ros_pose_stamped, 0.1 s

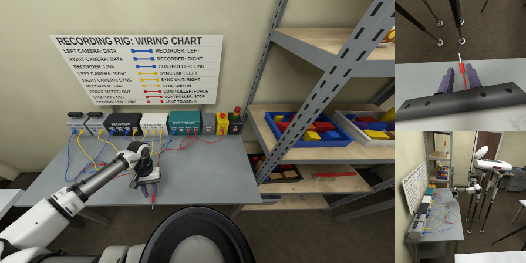R 462 207 58, -40 -7 -91, -17 98 0, 30. Base. Head 0 46. Camera 251 0 673, 70 0 -72, 0 -100 0
pose: {position: {x: 0.4618, y: 0.2066, z: 0.0581}, orientation: {x: 0.086, y: -0.975, z: 0.016, w: 0.206}}
gripper: {position: 0.0300}
base: {forward: 0.0000, left: 0.0000, turn_left: 0.000}
head: {pan: 0.000, tilt: 0.798}

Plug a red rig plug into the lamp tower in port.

pose: {position: {x: 0.4619, y: 0.2065, z: 0.0541}, orientation: {x: 0.086, y: -0.975, z: 0.017, w: 0.206}}
base: {forward: 0.0001, left: 0.0002, turn_left: 0.000}
head: {pan: 0.002, tilt: 0.798}
